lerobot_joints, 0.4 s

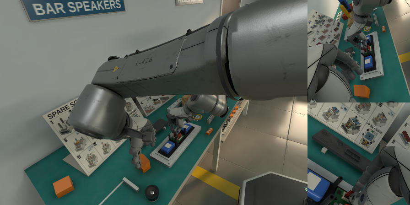R joints 78 1 -96 81 38 -86 119, 605 196 61, 7 -1 -100, 98 -20 7, 0, tips 17 41 135, 18 58 136, 7 47 72, -11 45 65. L joints 84 89 -96 88 144 -63 -81, 566 486 218, 0 0 -100, -21 98 0, 66, tips 12 -10 134, 26 -92 135, 7 -92 135, -11 -44 71. Torso joints 705. Base. Camera 347 744 565, 48 -73 -49, -86 -49 -11
{"right_j1.pos": 78.3, "right_j2.pos": 1.3, "right_j3.pos": -95.8, "right_j4.pos": 81.0, "right_j5.pos": 37.9, "right_j6.pos": -86.1, "right_j7.pos": 118.7, "right_grip.pos": 0, "right_thumb_x.pos": 16.9, "right_thumb_y.pos": 40.9, "right_thumb_z.pos": 134.5, "right_index_x.pos": 18.0, "right_index_y.pos": 58.1, "right_index_z.pos": 135.9, "right_middle_x.pos": 6.9, "right_middle_y.pos": 47.4, "right_middle_z.pos": 72.3, "right_ring_x.pos": -10.7, "right_ring_y.pos": 44.9, "right_ring_z.pos": 64.6, "left_j1.pos": 83.6, "left_j2.pos": 89.4, "left_j3.pos": -95.7, "left_j4.pos": 88.4, "left_j5.pos": 143.8, "left_j6.pos": -62.7, "left_j7.pos": -80.6, "left_grip.pos": 64, "left_thumb_x.pos": 11.9, "left_thumb_y.pos": -9.7, "left_thumb_z.pos": 133.6, "left_index_x.pos": 25.7, "left_index_y.pos": -92.0, "left_index_z.pos": 135.1, "left_middle_x.pos": 6.7, "left_middle_y.pos": -92.3, "left_middle_z.pos": 135.4, "left_ring_x.pos": -10.6, "left_ring_y.pos": -43.7, "left_ring_z.pos": 71.3, "t1.pos": 704.9, "forward.pos": 0.0, "left.pos": 0.0, "turn_left.pos": 0.0}

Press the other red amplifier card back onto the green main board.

{"right_j1.pos": 78.1, "right_j2.pos": 1.2, "right_j3.pos": -96.0, "right_j4.pos": 80.9, "right_j5.pos": 37.8, "right_j6.pos": -86.0, "right_j7.pos": 118.8, "right_grip.pos": 0, "right_thumb_x.pos": 17.9, "right_thumb_y.pos": 52.9, "right_thumb_z.pos": 130.7, "right_index_x.pos": 19.7, "right_index_y.pos": 46.4, "right_index_z.pos": 132.1, "right_middle_x.pos": 6.9, "right_middle_y.pos": 48.4, "right_middle_z.pos": 68.6, "right_ring_x.pos": -10.7, "right_ring_y.pos": 45.9, "right_ring_z.pos": 61.6, "left_j1.pos": 83.6, "left_j2.pos": 89.4, "left_j3.pos": -95.7, "left_j4.pos": 88.4, "left_j5.pos": 143.8, "left_j6.pos": -62.7, "left_j7.pos": -80.6, "left_grip.pos": 64, "left_thumb_x.pos": 12.2, "left_thumb_y.pos": -9.8, "left_thumb_z.pos": 133.6, "left_index_x.pos": 25.7, "left_index_y.pos": -91.6, "left_index_z.pos": 135.1, "left_middle_x.pos": 6.6, "left_middle_y.pos": -92.5, "left_middle_z.pos": 135.4, "left_ring_x.pos": -10.5, "left_ring_y.pos": -43.7, "left_ring_z.pos": 71.4, "t1.pos": 704.9, "forward.pos": 0.0, "left.pos": -0.1, "turn_left.pos": 0.0}
